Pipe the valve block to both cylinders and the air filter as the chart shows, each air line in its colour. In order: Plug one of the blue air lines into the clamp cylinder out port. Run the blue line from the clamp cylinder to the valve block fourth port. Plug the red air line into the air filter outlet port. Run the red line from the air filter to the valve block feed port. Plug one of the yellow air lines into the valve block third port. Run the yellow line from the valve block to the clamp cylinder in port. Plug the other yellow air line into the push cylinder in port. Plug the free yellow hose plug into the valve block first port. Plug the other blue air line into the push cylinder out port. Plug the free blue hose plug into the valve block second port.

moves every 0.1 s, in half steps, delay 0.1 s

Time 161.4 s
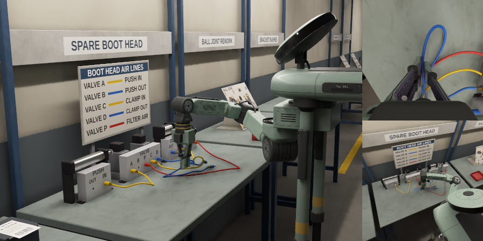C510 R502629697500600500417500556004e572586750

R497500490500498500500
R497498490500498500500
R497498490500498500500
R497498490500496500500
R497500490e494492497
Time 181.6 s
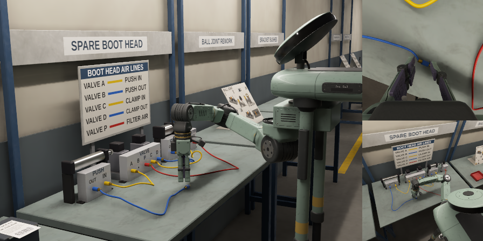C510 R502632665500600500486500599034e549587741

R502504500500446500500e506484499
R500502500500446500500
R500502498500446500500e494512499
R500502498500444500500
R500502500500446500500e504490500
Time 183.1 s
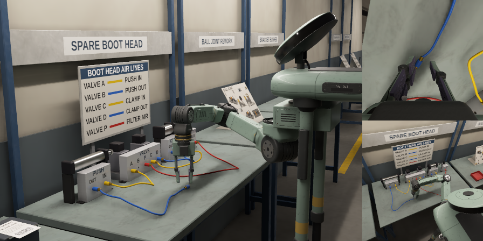C510 R502634665500600500401500486034e549587741

R500502500500444500500e494520501
R502502500500444500500e498506500
R502502498500446500500e506484501
R500504498500446500500e506490503
R500504500500446500500
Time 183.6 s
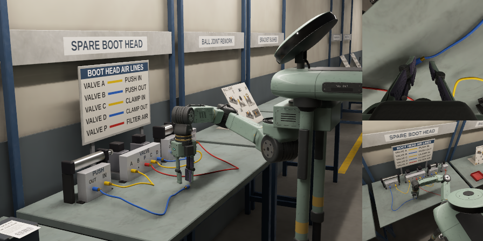C510 R502635665500600500421500439031e549588741

R500502500500446500500e496518502
R500502500500444500500e500500500
R500502498500446500500
R500504500500446500500e498506500
R500504500500444500500e506488501
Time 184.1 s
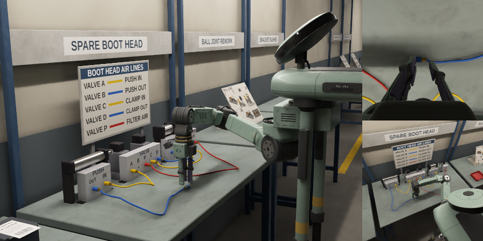C510 R502635665500600500462500408031e548590741

R500502500500446500497e506484501
R500502500500444500500
R500504500498444500500e498516502
R500506500500446500500
R500504500500448500500e500502500
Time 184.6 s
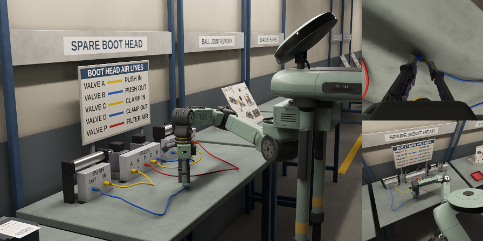C510 R502636665500600500519500402028e548591741

R500504498500446500500
R500504500500446500500e496512500
R500506500500444500500
R500506498500446500500
R500508498500450500500e494518499
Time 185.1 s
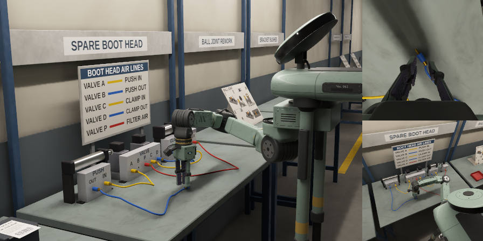C510 R502638664500600500561500421028e547595741

R502512500500456500500e498514500
R502518500500472500500e500516502
R500522500500490500472e500516502
R500514500500498500500e500506500
R500506500
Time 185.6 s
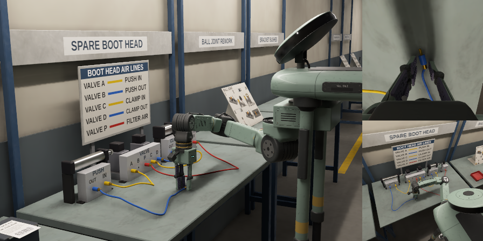C510 R502642664500600500577500436024e546599741

hold
hold
hold
hold
hold
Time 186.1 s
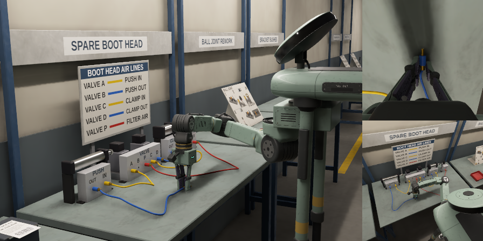C510 R502642664500600500577500436013e546599741

hold
hold
R500468500
R500438500500502500500
R498426502500510500500e499454492
